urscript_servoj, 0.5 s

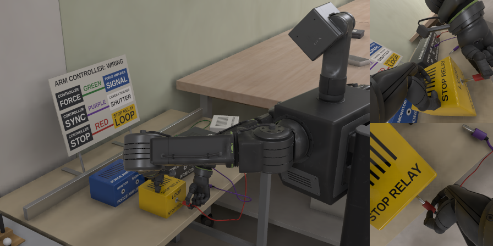R joints 65 12 -96 75 85 -55 136, 467 104 858, -21 84 -49, 14 -47 -87, 2, tips 15 28 89, 15 48 91, 5 38 53, -8 36 47, -18 35 43. L joints 87 43 -119 89 106 -14 -22, 565 140 910, 8 -11 -99, -60 79 -14, 14, tips 14 -21 90, 14 -58 91, 5 -37 62, -8 -34 56, -18 -33 50. Torso joints 791. Base. Camera -512 1034 1736, 67 -63 -39, -69 -72 -1
servoj([1.1421, 0.2126, -1.6776, 1.3153, 1.4771, -0.9606, 2.3722]) # right
rq_move(248) # right
set_thumb([0.015, 0.028, 0.089]) # right
set_index([0.015, 0.048, 0.091]) # right
set_middle([0.005, 0.038, 0.053]) # right
set_ring([-0.008, 0.036, 0.047]) # right
set_little([-0.018, 0.035, 0.043]) # right
servoj([1.5161, 0.7548, -2.0820, 1.5450, 1.8470, -0.2527, -0.3764]) # left
rq_move(211) # left
set_thumb([0.014, -0.021, 0.090]) # left
set_index([0.014, -0.058, 0.091]) # left
set_middle([0.005, -0.037, 0.062]) # left
set_ring([-0.008, -0.034, 0.056]) # left
set_little([-0.018, -0.033, 0.050]) # left
set_torso([0.791])
set_base([0.000, 0.000, 0.0000])

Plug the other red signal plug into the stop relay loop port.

servoj([1.1425, 0.1891, -1.6690, 1.2650, 1.4858, -0.9648, 2.3435]) # right
rq_move(255) # right
set_thumb([0.016, 0.042, 0.082]) # right
set_index([0.019, 0.035, 0.083]) # right
set_ring([-0.008, 0.035, 0.047]) # right
servoj([1.4733, 0.7562, -2.0489, 1.5247, 1.8722, -0.2535, -0.4298]) # left
rq_move(192) # left
set_thumb([0.011, -0.015, 0.093]) # left
set_index([0.014, -0.058, 0.092]) # left
set_base([0.000, 0.000, -0.0002])
